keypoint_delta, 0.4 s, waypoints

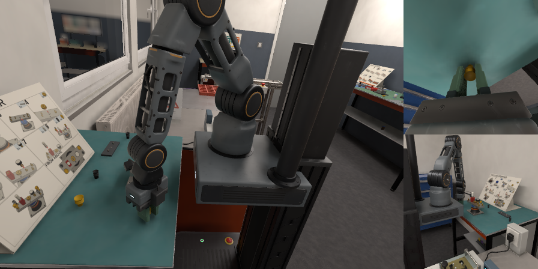R -100 457 431, 0 100 0, 59 0 81, 20. Base. Camera 480, 4 44 90, 99 -10 0

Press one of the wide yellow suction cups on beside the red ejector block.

R497445515501499505495499498 B500500500
